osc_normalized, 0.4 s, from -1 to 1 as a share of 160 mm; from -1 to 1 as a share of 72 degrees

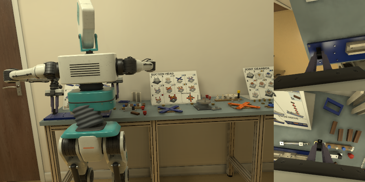R 423 -92 103, 0 0 -100, 2 -100 0, 20. L 284 368 44, -26 0 -97, 2 -100 0, 20. Base. Camera -1157 -321 434, 98 3 -18, 2 -100 -5

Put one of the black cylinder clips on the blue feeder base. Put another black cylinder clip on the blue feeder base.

[0.000, 0.000, 0.000, 0.000, 0.000, 0.000, 1.00, 0.000, -0.002, -0.041, -0.003, -0.004, 0.000, 1.00, 0.000, 0.000, 0.000]
